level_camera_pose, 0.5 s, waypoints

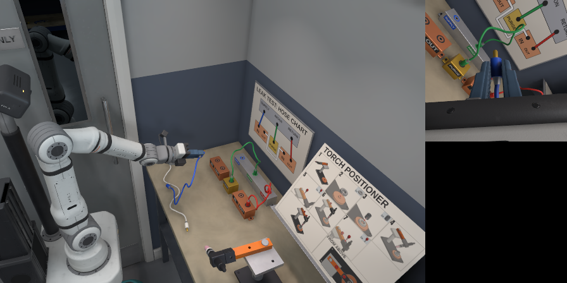R -22 880 1029, 85 31 43, 46 -83 -30, 14. Camera 1975, 2 62 78, 100 -4 0
R495720507585531543546417470014

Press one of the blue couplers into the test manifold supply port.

R500716533569541560534409524000
